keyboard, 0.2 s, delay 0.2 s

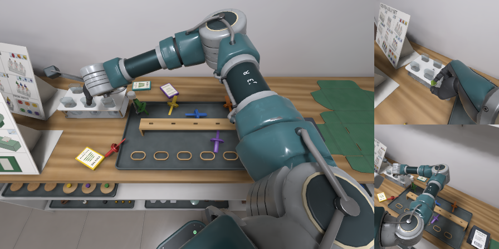R -357 440 425, -49 87 -7, -22 -4 97, 4, tips 15 32 125, 16 58 126, 7 44 68, -10 42 60, -21 40 55. Base. Head -34 54. Camera 1476, 0 82 58, 100 0 0

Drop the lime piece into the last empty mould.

> a37 f1 w3 i1 q1 j1 x4 middle 0 0 -1
